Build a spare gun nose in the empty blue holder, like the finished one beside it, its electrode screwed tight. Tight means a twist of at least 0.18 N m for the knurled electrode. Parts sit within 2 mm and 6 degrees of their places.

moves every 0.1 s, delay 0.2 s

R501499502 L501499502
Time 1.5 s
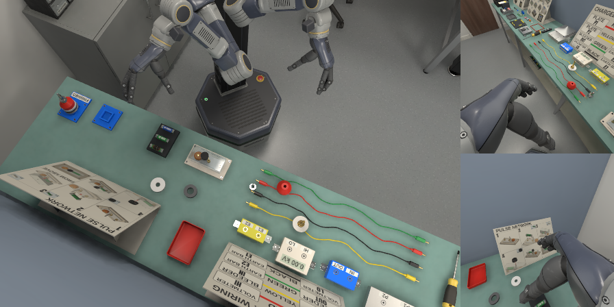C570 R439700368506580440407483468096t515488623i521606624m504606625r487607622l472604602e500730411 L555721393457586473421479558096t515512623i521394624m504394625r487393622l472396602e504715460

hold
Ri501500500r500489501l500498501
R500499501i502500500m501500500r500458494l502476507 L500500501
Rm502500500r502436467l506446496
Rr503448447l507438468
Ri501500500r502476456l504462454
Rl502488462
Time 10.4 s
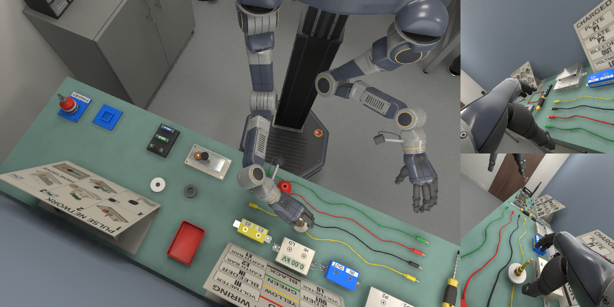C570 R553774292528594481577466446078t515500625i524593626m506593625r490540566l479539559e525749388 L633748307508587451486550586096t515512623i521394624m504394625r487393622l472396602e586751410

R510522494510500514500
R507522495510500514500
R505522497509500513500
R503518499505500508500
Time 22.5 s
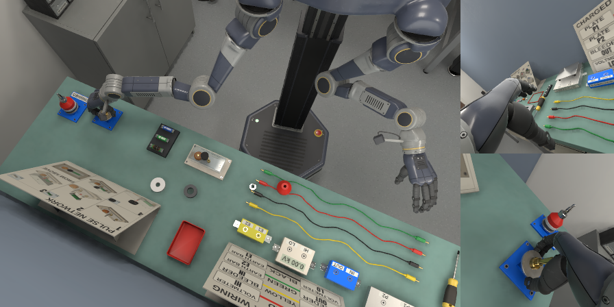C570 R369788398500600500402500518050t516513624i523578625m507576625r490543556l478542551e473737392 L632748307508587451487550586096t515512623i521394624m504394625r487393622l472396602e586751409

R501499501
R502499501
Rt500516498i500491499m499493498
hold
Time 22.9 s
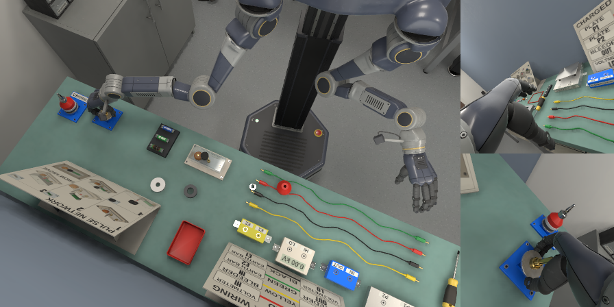C570 R369788398500600500402499518049t516513624i523578625m507576625r490543556l478542551e473737392 L632748307508587451486550586096t515512623i521394624m504394625r487393622l472396602e586751409

hold
R502499501500505500500
R502499501500507500500
R501499500500498500500
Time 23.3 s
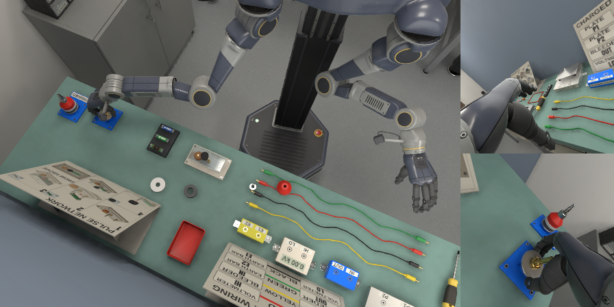C570 R369788399500600500402500521049t515513624i524578626m506576625r490543556l478542551e473737391 L632748307508587451486550586096t515512623i521394624m504394625r487393622l472396602e586751409

R501500500500490500500
hold
R502499500499501500500
R502498500500503500500
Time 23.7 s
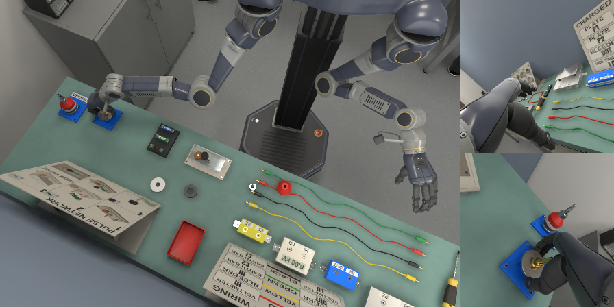C570 R369788399500600501401500515049t516513624i524578626m506576625r490543556l478542551e473737392 L632748307508587451487550586096t515512623i521394624m504394625r487393622l472396602e586751409

Rt499515499
hold
hold
R502500500
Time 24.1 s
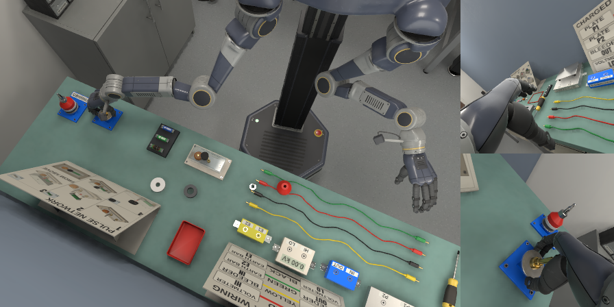C570 R369788399500600501402500518049t515513625i524578626m506576625r490543556l478542551e473737392 L632748307508587451487550586096t515512623i521394624m504394625r487393622l472396602e586751409

R501501500
R502502500t499514498m501494499
R502502500
hold
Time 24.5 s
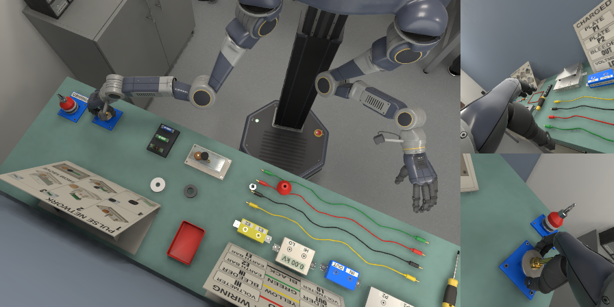C570 R369788399499600501402499518049t515513625i524578626m506576625r490543556l478542551e473737392 L633748307508587451486550586096t515512623i521394624m504394625r487393622l472396602e586751409

Rt500512498i499494499
Rt499509499i500496500m500497499
Rt499507499i500497500m500498499
Rt499505500i500498500m500499500
Rt500502500i500499500
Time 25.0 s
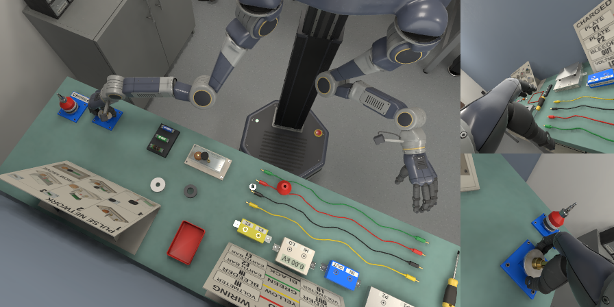C570 R369789398500600501402500518046t515514624i523576625m507574625r490543556l478542551e473737392 L632748307508587451486550586096t515512623i521394624m504394625r487393622l472396602e586751409

Rt500499500i500501500m500501500
Rt500499500i500502500m500502500
Rt500498500i500504500m500504500
Rt500497500i500505500m500505500
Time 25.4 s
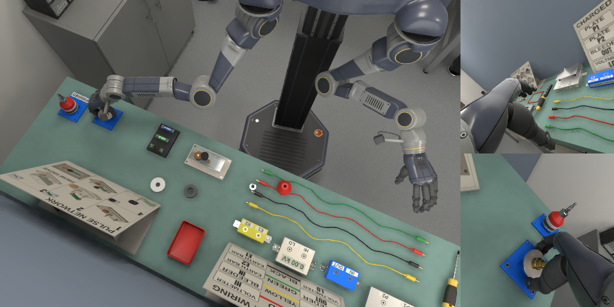C570 R369789398500600501402499518049t515512625i523576625m507575625r490543556l478542551e473737392 L632748307508587451486550586096t515512623i521394624m504394625r487393622l472396602e586751409

Rt500489500i500514500m500515500r500498503l501498502
Rt500488500i500515500m500517500r500499503l500499503
Rt500492500m500512500r500498507l501498506
Ri500504500r500500504l500499504
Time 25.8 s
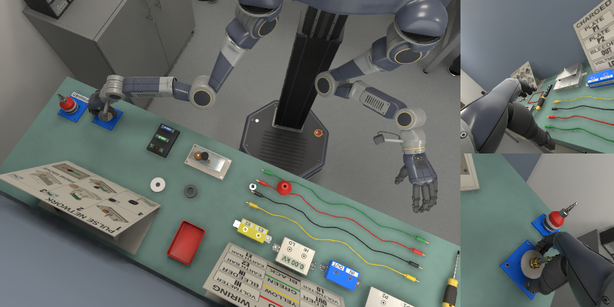C570 R369789398500600501402500518066t515505625i523587626m507586626r490542558l478541552e473737392 L632748307508587451487550586096t515512623i521394624m504394625r487393622l472396602e586751409

Rm499500500r500499503
Ri500499500r500500502l500500502
hold
Rr500500502
Rr500500502l501500501
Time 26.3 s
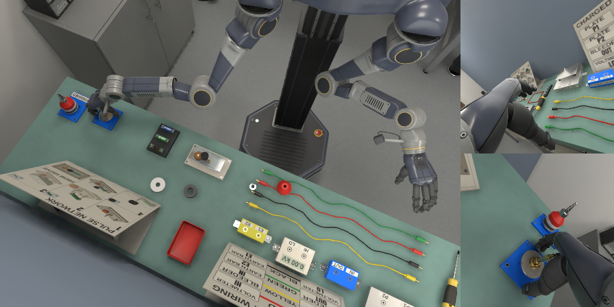C570 R369789398500600501402500517078t515500625i523593625m506594626r490541564l478539558e473737392 L632748307508587451486550586096t515512623i521394624m504394625r487393622l472396602e586751409

Rl501500501
Rr500499501
R501497500
R501489497
R501481491500500501500
R505477478501499507500
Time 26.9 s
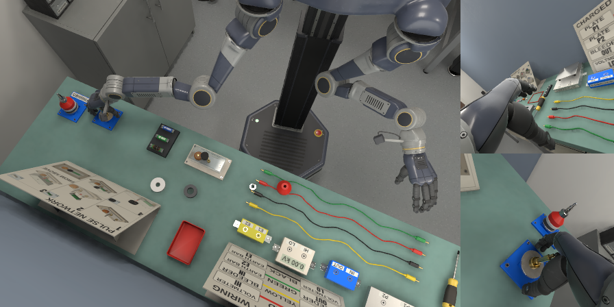C570 R369787398500600501402500518078t515500625i523593625m506594626r490540566l479539559e473737391 L632748307508587451486550586096t515512623i521394624m504394625r487393622l472396602e586751409

R511478466502498512500e528511486
R518483460502498516500e538517489
R523487459502497517500
R528490459502496516500
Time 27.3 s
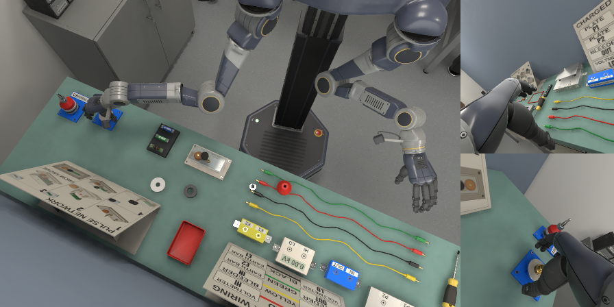C570 R372779385484599503403484515078t515500625i523593625m506594626r490540566l479539559e484741387 L632748307508587451486550586096t515512623i521394624m504394625r487393622l472396602e586751409

R532491459502496515500
R535493460501496513500
R538494461500496511500
R541494463500496509500
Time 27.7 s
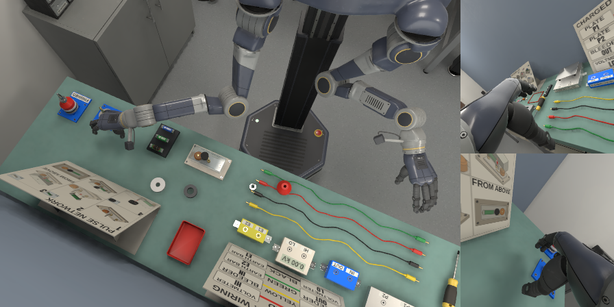C570 R385775367462592504408462509078t515500625i523593625m506594626r490540566l479539559e502749390 L632748307508587451486550586096t515512623i521394624m504394625r487393622l472396602e586751409

R543494466500495506500
R544495468500495504500
R545495470500495502500
R546495472500495501500
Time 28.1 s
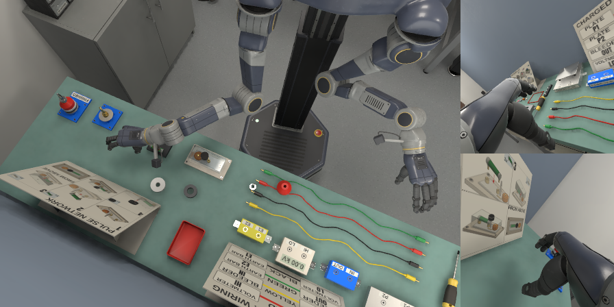C570 R403772351452588501412452503078t515500625i523593625m506594626r490540566l479539559e513754397 L633748307508587451486550586096t515512623i521394624m504394625r487393622l472396602e586751409

R547495474500495499500
R548495476501494498500
R549495477501494498500
R549496479500494498500
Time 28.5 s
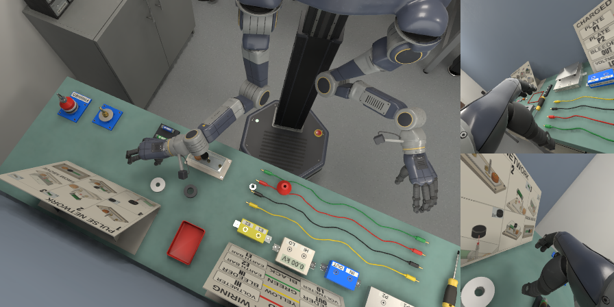C570 R423770339451587497413451495078t515500625i523593625m506594626r490540566l479539559e518756403 L633748307508587451486550586096t515512623i521394624m504394625r487393622l472396602e586751409

R550497481500494498500
R551497483500493498500
R551497485501493499500
R549499487500494500500
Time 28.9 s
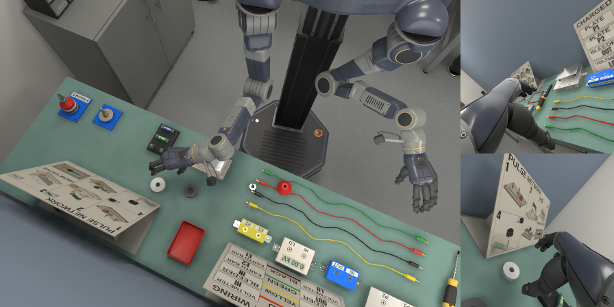C570 R445768330453588492413452487078t515500625i523593625m506594626r490540566l479539559e521757409 L633748307508587451486550586096t515512623i521394624m504394625r487393622l472396602e586751409

R545502488500494501500
R535505490500495502500
R524508492500496502500
R512506496
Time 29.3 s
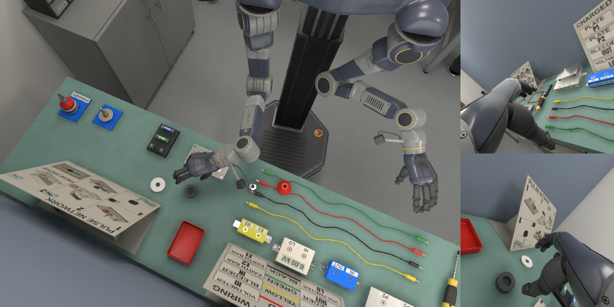C570 R464769324452587488416450479078t515500625i523593625m506594626r490540566l479539559e522758412 L633748307508587451486550586096t515512623i521394624m504394625r487393622l472396602e586751409

hold
R501500500
hold
R499501501500500499500
R491508500502500493500e505498493
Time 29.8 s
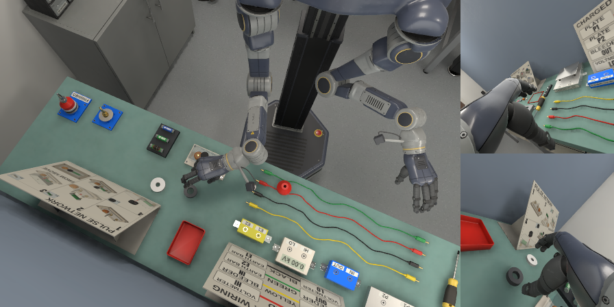C570 R467771322451586487416450478078t515500625i523593625m506594626r490540566l479539559e522758412 L633748307508587451486550586096t515512623i521394624m504394625r487393622l472396602e586751409

R484515498504500486500
R483519497504500483500
R484519498504500484500
R487519499504500484500
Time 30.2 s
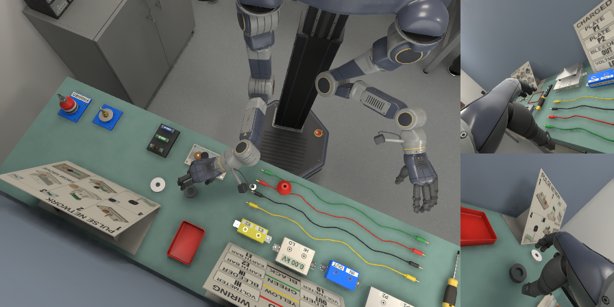C570 R463776322464593491410463476078t515500625i523593625m506594626r490540566l479539559e523757409 L633748307508587451486550586096t515512623i521394624m504394625r487393622l472396602e586751410

R489519500504500483500
R492519500504499483500
R494519499504499485500
R497516500503500491500
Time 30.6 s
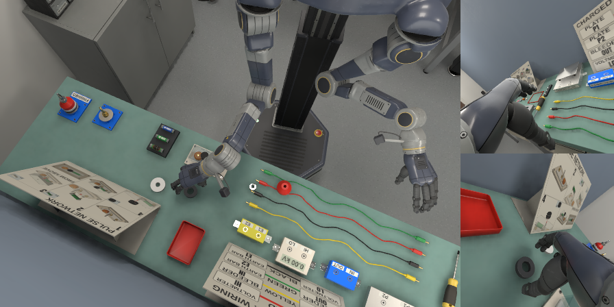C570 R458786321492600497404491474078t515500625i523593625m506594626r490540566l479539559e523754399 L633748307508587451486550586096t515512623i521394624m504394625r487393622l472396602e586751410

R500512501
R501507501
R501504501
R500502501499500500500
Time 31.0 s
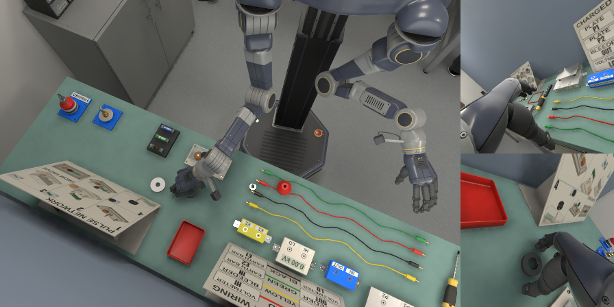C570 R458792321500600500403500474078t515500625i523593625m506594626r490540566l479539559e522753396 L633748307508587451486550586096t515512623i521394624m504394625r487393622l472396602e586751410

hold
hold
hold
hold
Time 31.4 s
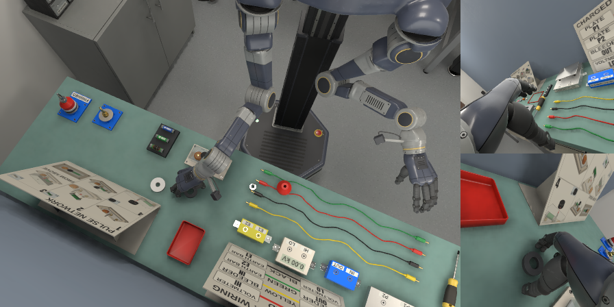C570 R458793321500600499403500474078t515500625i523593625m506593626r490540566l479539559e522753396 L633748307508587451486550586096t515512623i521394624m504394625r487393622l472396602e586751410

Rt500503500i500496500m500496500
Rm500495500
Rt500503500i500495500
Rt500503500i500495500m500495500
Rt500503500i500495500m500495500
Rt500503500i500495500m500495500
Rt500503500i500495500m500495500
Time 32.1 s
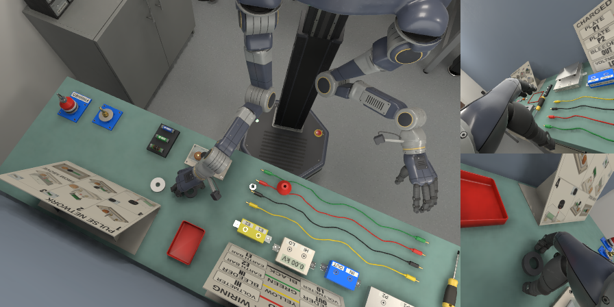C570 R458793321500600499403500474068t515504625i523587625m506587626r490540566l479539559e522753397 L633748307508587451486550586096t515512623i521394624m504394625r487393622l472396602e586751410

Rt500503500i500495500m501495500
Rt500503500i500495500m501495500
Rt500503500i500495500m500495500
Rt500504500i500495500m500494500
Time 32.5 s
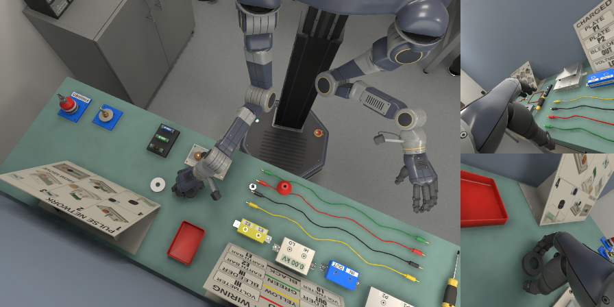C570 R458793321500600499403500474059t515507625i523581625m506581626r490540566l479539559e522753397 L633748307508587451486550586096t515512623i521394624m504394625r487393622l472396602e586751410

Ri501500500m500494500
Rt500504500i500501500m500494500
Rt500504500i500502500m500494500
Rt500504500m500500499
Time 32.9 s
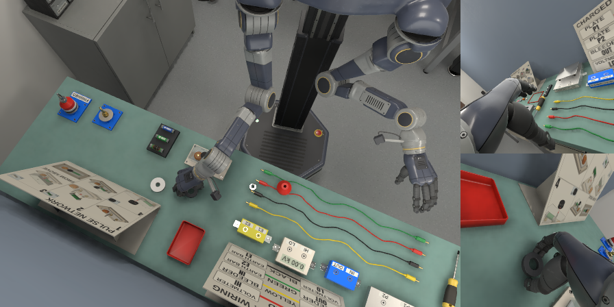C570 R457792321500600499403500474050t515511625i524578626m506575626r490540566l479539559e522753396 L633748307508587451486550586096t515512623i521394624m504394625r487393622l472396602e586751410

Rt500505500
Ri500498500m500496499
Rt500510498i500494499m500492498r500501498l500500499
Rt501516497i499491499m500489498r500500497l500500497
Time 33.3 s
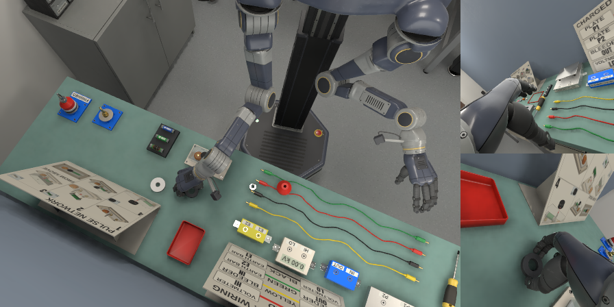C570 R458793321500600499403500474047t515515625i524579626m506574625r490540566l479539559e522753397 L633748307508587451486550586096t515512623i521394624m504394625r487393622l472396602e586751410

Rt501517497
Rt501518497i499493499m499488497r500500497
Ri500493499r500500497l501501498
Rl501501498
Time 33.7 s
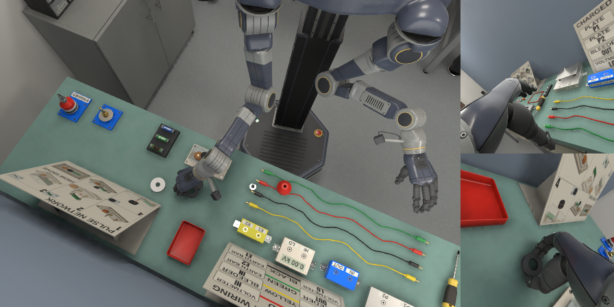C570 R458793321500600499403500474042t516517624i523575625m506572625r490540563l479539556e522753397 L633748307508587451486550586096t515512623i521394624m504394625r487393622l472396602e586751410

Rt500518497r500500497l501501498
Rl500500498
R501497501
R501493501500500501500r500501498l500500498
R502485501498500507500
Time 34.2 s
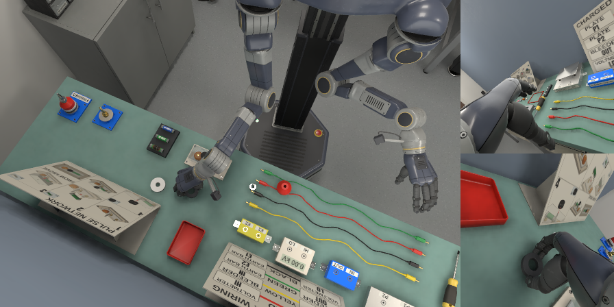C570 R458792321500600499403500474042t515516624i524574625m506571625r490540559l479540553e522753397 L633748307508587451486550586096t515512623i521394624m504394625r487393622l472396602e586751410

R503478501496500514500
R503469501495500517500m500489497r500501498l500501499
R503464501495500518500
R503466502496500517500
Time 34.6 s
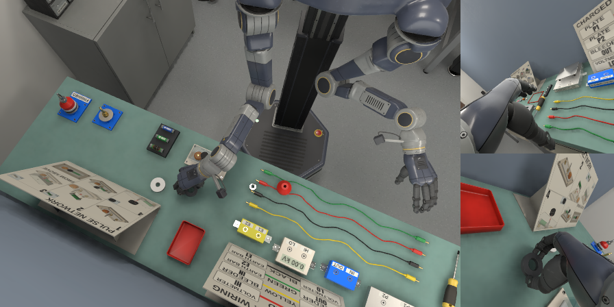C570 R458783321483598495405482474042t515516624i524574625m506571626r490541557l478541552e523755402 L633748307508587451486550586096t515512623i521394624m504394625r487393622l472396602e586751410

R503472502496500514500r500502499
R502484501497500508500
hold
hold
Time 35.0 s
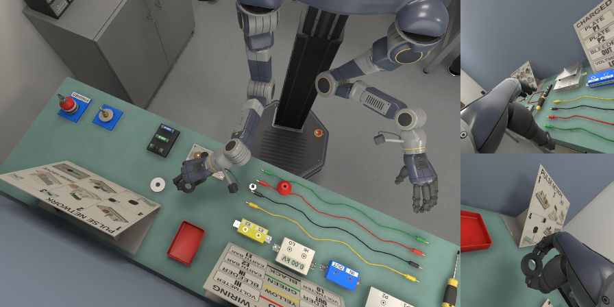C570 R458772321464593490410463476042t515516624i524574625m506571626r490543556l478541551e523756406 L633748307508587451486550586096t515512623i521394624m504394625r487393622l472396602e586751410

hold
R500499501
hold
R499499501
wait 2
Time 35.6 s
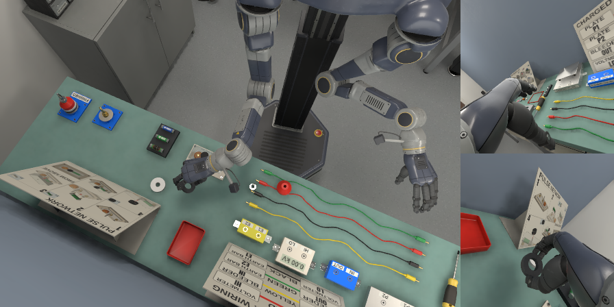C570 R458771321464593489411462476042t515516624i524574625m506571626r490543556l478541551e523756406 L633748307508587451486550586096t515512623i521394624m504394625r487393622l472396602e586751410

R500499501
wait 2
R490497508
R478495515500501501500
R467494521500502501500
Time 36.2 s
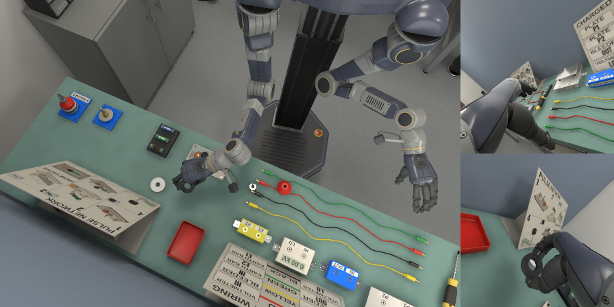C570 R456771322464593489411462476042t515516624i524574625m506571626r490543556l478541551e522757406 L633749306508587451486550586096t515512623i521394624m504394625r487393622l472396602e586751410

R460494525500502501500
R458495529500502502500
R459495530499502502500
R460495530499502502500
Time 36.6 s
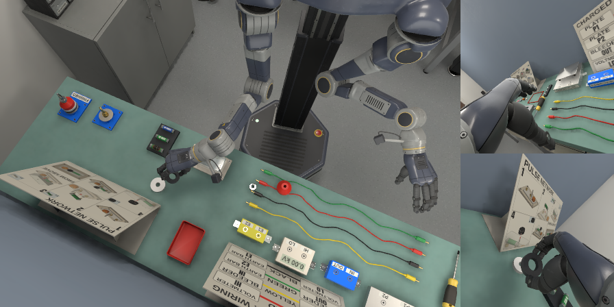C570 R439769332462592491411461478042t515516624i524574625m506571626r490543556l478541551e520757409 L633748307508587451486550586096t515512623i521394624m504394625r487393622l472396602e586751410

R460495531
R461495531500501502500
R461495532500501503500
R462495533
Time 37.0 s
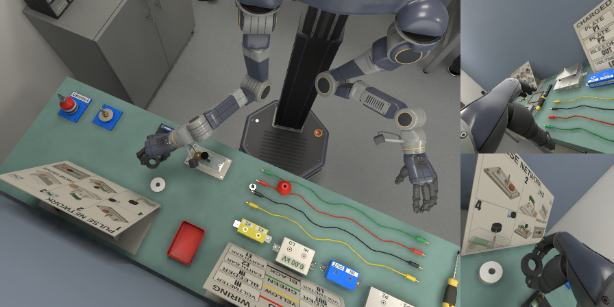C570 R422767345460591491411459480042t515516624i524574625m506571626r490543556l478541551e518757409 L633748307508587451486550586096t515512623i521394624m504394625r487393622l472396602e586751410

R463495533499500500500
R463494534500500498500
R463494535501500497500
R463495535501500496500
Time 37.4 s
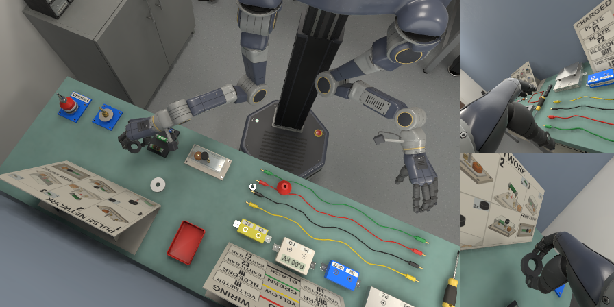C570 R407766358459591491411458481042t515516624i524574625m506571626r490543556l478541551e515757407 L633748307508587451486550586096t515512623i521394624m504394625r487393622l472396602e586751410

R464495535501499494500
R464495536502499492500
R464495537503499491500e457481478
R465496537503498489500
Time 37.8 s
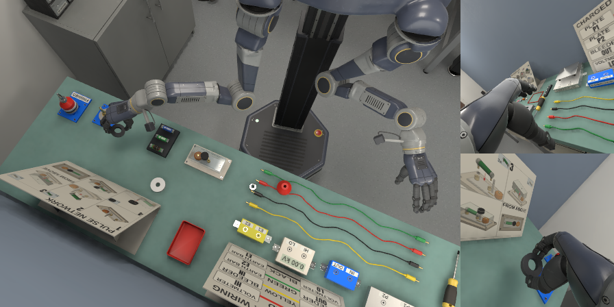C570 R389764375469595493408468479042t515516624i524574625m506571626r490543556l478541551e500752396 L632748307508587451486550586096t515512623i521394624m504394625r487393622l472396602e586751409

R467498537503498487500i499494499m500488496
R470499535504499487500
R474502531504499488500
R480505523503499490500
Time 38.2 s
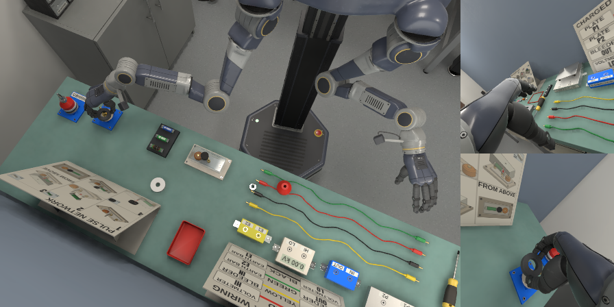C570 R376764389485599496404484476042t515516624i524574625m506571626r490543556l478541551e483744392 L632748307508587451487550586096t515512623i521394624m504394625r487393622l472396602e586751409

R487506516502499492500
R494504508
hold
hold
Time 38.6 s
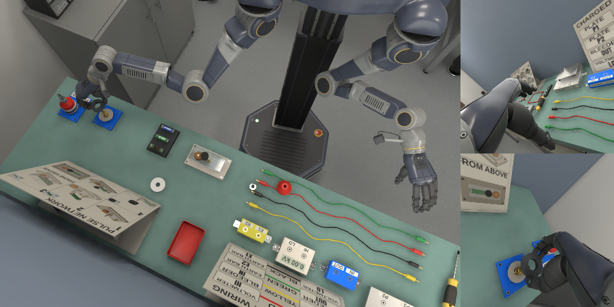C570 R368767398500600500404500474042t515516624i524574625m506571626r490543556l478541551e467733395 L632748307508587451487550586096t515512623i521394624m504394625r487393622l472396602e586751409

hold
R501499501500500500500
hold
R501504502
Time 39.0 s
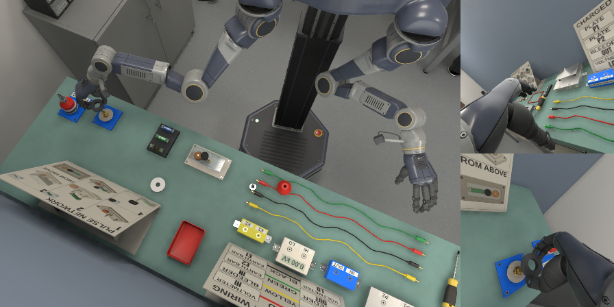C570 R368767398499600500404499474042t515516624i524574625m506571626r490543556l478541551e467733395 L632748307508587451486550586096t515512623i521394624m504394625r487393622l472396602e586751409

R501513504
R501522504500500499500
R501527502
R501526501
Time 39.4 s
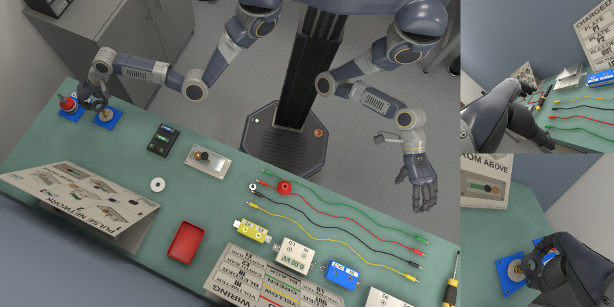C570 R368772399500600500404500474042t515516624i524574625m506571626r490543556l478541551e467734396 L632748307508587451486550586096t515512623i521394624m504394625r487393622l472396602e586751409

R501521501
R501515501
R502512501
R502509501
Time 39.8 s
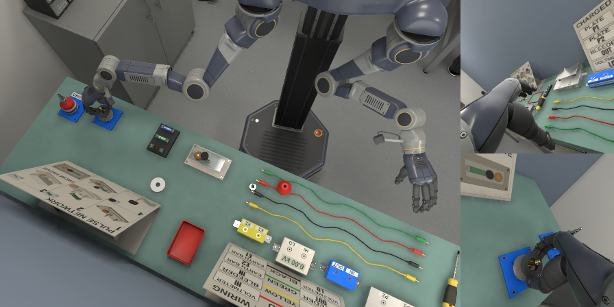C570 R368783399501600500404501474042t515516624i524574625m506571626r490543556l478541551e468736398 L632748307508587451486550586096t515512623i521394624m504394625r487393622l472396602e586751409

R502506501
R501503501
R501502501
hold
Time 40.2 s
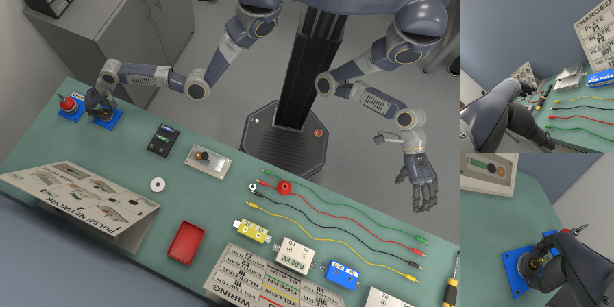C570 R368786399500600500404500474041t515516624i524574625m506571626r490543556l478541551e469737399 L632748307508587451486550586096t515512623i521394624m504394625r487393622l472396602e586751409

hold
R501499501500501500500t500514498i499495499m500491497
Rt500505500i500498500m500497499
R501498501t500499500i500501500m500501500
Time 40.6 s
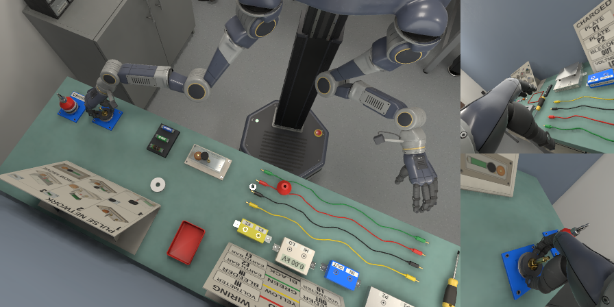C570 R368786399500600500403500474041t515516624i524574625m506571626r490543556l478541551e469737399 L632748307508587451486550586096t515512623i521394624m504394625r487393622l472396602e586751409

R502496501500499500500t500498500i500502500m500502500
R504489498t500497500i500504500m500503500
R507482493500500501500t500496500i500504500m500504500
R517478482498500506500t500489500i500512500m500515500r500498504l500499501
